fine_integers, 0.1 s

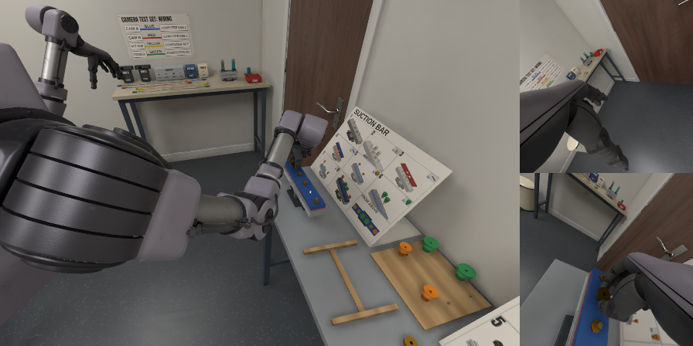R 665 -285 105, 0 0 -100, 93 37 0, 16, tips 13 31 123, 22 64 125, 5 61 123, -11 40 62, -27 38 56. L 592 425 346, 0 0 -100, -100 0 0, 96, tips 15 12 123, 26 -105 124, 5 -106 125, -16 -106 122, -40 -102 103. Base. Camera -51 -409 623, 74 27 -62, 35 -94 1
66499,-28453,10547,-17619,-25955,30,1603,1260,3139,12335,2201,6416,12461,500,6069,12308,-1139,4010,6227,-2713,3769,5612,59202,42475,34563,22207,-22205,2,9600,1501,1198,12309,2592,-10543,12443,500,-10620,12530,-1612,-10634,12168,-3972,-10203,10318,0,0,0

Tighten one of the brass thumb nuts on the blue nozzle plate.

66647,-28255,10547,-23372,-20919,12,108,1861,5723,11352,2106,4978,12080,500,5135,11923,-1136,3999,6013,-2713,3769,5412,59246,42524,34601,22220,-22206,-1,9600,1501,1198,12309,2592,-10543,12443,500,-10620,12530,-1612,-10634,12168,-3972,-10203,10318,22,10,2
